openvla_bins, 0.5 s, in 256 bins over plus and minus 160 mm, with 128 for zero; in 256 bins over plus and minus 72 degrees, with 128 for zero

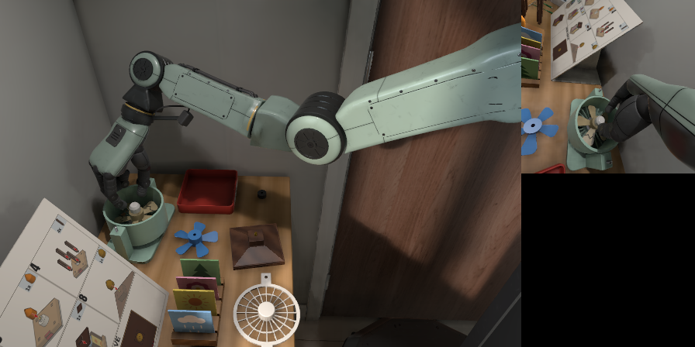R -273 48 810, 0 75 66, -66 49 -57, 14, tips 20 32 149, 20 80 150, 8 52 89, -13 49 79. Base. Camera 1426, 0 -76 -65

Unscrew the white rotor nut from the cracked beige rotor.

128 119 121 127 128 127 37 128 126 128 128 130 128 127 129 129 128 128 128 128 128 128
